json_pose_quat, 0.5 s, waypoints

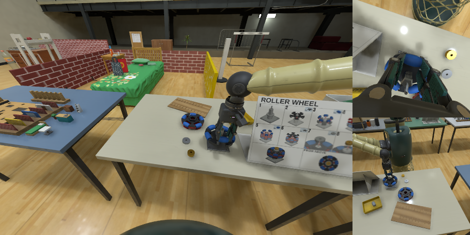R 518 -221 112, 0 0 -100, 16 99 -1, 39. Base. Camera 138 -2 492, 80 -1 -60, -1 -100 0
{"arm": {"position": [0.518, -0.221, 0.112], "rotation": [0.002, -0.082, -0.997, 0.002], "gripper": 0.039}, "base": [0.000, 0.000, 0.000]}

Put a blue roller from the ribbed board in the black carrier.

{"arm": {"position": [0.517, -0.221, 0.106], "rotation": [0.001, -0.082, -0.997, 0.002], "gripper": 0.026}}
